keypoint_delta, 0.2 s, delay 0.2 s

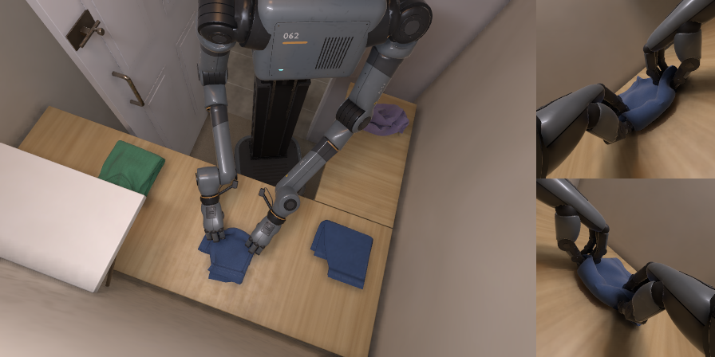R -85 1063 161, 11 94 -31, 5 -32 -95, 4, tips 18 40 121, 25 60 124, 6 60 124, -13 57 122. L 32 1061 127, -21 95 -24, 51 32 80, 2, tips 18 -43 121, 25 -62 124, 6 -62 124, -14 -58 121. Base. Camera 1887, 8 94 33, 100 -8 0

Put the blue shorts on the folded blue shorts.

R499500499501498495501501504t502519492i499485495m500493497r500498500 L500499499498500496502502504t502483493i499515495m500506498r500501500 B500500500
